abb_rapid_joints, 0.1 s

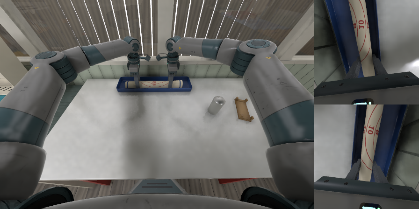R joints 96 16 -102 67 -80 82 -41, 735 -89 869, 0 0 -100, 100 2 0, 44. L joints 91 22 -92 71 91 -89 -40, 730 134 869, 0 0 -100, -100 -1 0, 44. Torso joints 616. Base. Head 0 49. Camera 136 0 1338, 65 0 -76, 0 -100 0
T_ROB_R: MoveAbsJ [96.3,15.8,-102.4,67.0,-80.5,82.4,-40.9], vmax, fine, tool0;
T_ROB_R: g_MoveTo 43.6;
T_ROB_L: MoveAbsJ [91.0,21.8,-91.7,71.2,91.1,-88.8,-39.8], vmax, fine, tool0;
T_ROB_L: g_MoveTo 43.5;
Set_torso [615.7];
Set_base [0.0,0.0,0.0];
Set_head [0.0,48.8];

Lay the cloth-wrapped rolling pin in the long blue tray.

T_ROB_R: MoveAbsJ [95.9,15.8,-102.6,67.1,-80.7,82.0,-40.7], vmax, fine, tool0;
T_ROB_R: g_MoveTo 35.9;
T_ROB_L: MoveAbsJ [90.7,21.8,-92.1,71.2,90.9,-88.2,-40.0], vmax, fine, tool0;
T_ROB_L: g_MoveTo 35.8;
Set_torso [617.8];
Set_base [0.3,-0.1,0.0];
